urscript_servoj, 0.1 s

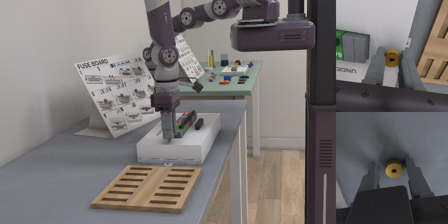R joints 20 108 -18 40 0 49 -18, 566 -375 18, 0 0 -100, -5 -100 0, 48. L joints 38 54 20 112 -4 -6 -35, 298 374 86, 0 0 -100, 2 100 0, 25. Torso joints 855. Base. Camera -21 1541 427, 26 -94 -22, -97 -25 -6
servoj([0.3555, 1.8832, -0.3063, 0.7065, 0.0047, 0.8570, -0.3075]) # right
rq_move(126) # right
servoj([0.6713, 0.9423, 0.3421, 1.9516, -0.0692, -0.0980, -0.6180]) # left
rq_move(186) # left
set_torso([0.855])
set_base([0.000, 0.000, 0.0000])

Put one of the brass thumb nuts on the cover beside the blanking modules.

servoj([0.3554, 1.8825, -0.3063, 0.7079, 0.0046, 0.8561, -0.3074]) # right
servoj([0.6709, 0.9314, 0.3663, 1.9354, -0.0572, -0.0970, -0.9362]) # left
rq_move(255) # left
set_base([0.000, 0.000, 0.0003])
